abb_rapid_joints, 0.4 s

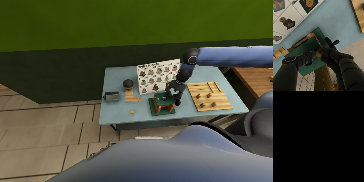R joints 79 70 -101 133 -77 -17 -77, 473 -386 178, 0 0 -100, -66 -75 0, 13, tips 0 -18 176, 15 17 178, -15 18 178. Torso joints 917. Base. Camera 124 -23 885, 53 -11 -84, -20 -98 0
MoveAbsJ [79.0,70.5,-100.7,133.2,-77.1,-17.3,-77.2], vmax, fine, tool0;
g_MoveTo 13.1;
Set_thumb [0.0,-18.0,176.2];
Set_index [15.2,17.1,178.2];
Set_middle [-15.2,18.1,178.3];
Set_torso [917.1];
Set_base [0.0,0.0,0.0];

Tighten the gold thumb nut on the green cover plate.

MoveAbsJ [77.6,70.4,-99.2,133.1,-77.6,-17.8,-49.0], vmax, fine, tool0;
g_MoveTo 13.2;
Set_thumb [0.0,-18.3,176.3];
Set_index [15.2,16.5,178.4];
Set_middle [-15.2,17.1,178.5];
Set_base [0.1,0.0,0.0];
